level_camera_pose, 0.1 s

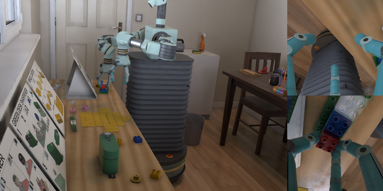R -210 548 1988, -2 100 -3, 100 2 5, 19, tips 0 -36 147, 5 5 145, -7 6 147. L -99 443 1758, 0 100 0, -100 0 -8, 76, tips 0 46 147, 39 -23 147, -40 -23 146. Base. Camera 598, 2 29 96, 100 -7 0
R448637747498600497600502505019t500500500i500500500m500500500 L475611690500600500400500492076t500500500i500500500m500500500 B500500500

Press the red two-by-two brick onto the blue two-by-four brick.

R448637747498600497600502505004t501518494i487490490m516488489 L475611689500600500400500492076m501501501
